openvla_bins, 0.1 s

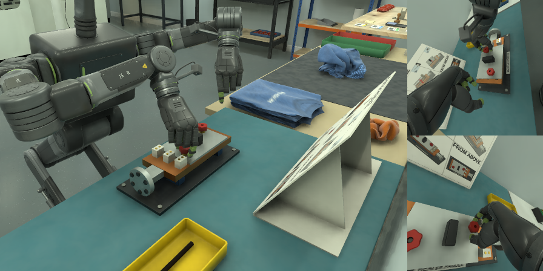R -46 33 820, -2 87 50, 54 43 -73, 17, tips 9 24 124, 17 69 126, 7 44 64, -10 40 58, -22 40 53. L 52 -119 948, -2 86 50, 4 -50 86, 22, tips 15 -21 125, 15 -73 125, 6 -43 74, -9 -40 66, -22 -39 59. Base. Camera 1375, 2 -86 -50

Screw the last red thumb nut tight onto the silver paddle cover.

126 119 122 128 128 128 95 129 125 128 128 132 128 128 128 129 128 128 129 128 127 129 128 128 128 128 128 128 58 128 128 128 128 128 128 128 128 128 128 128 128 128 128 128 128 128 128
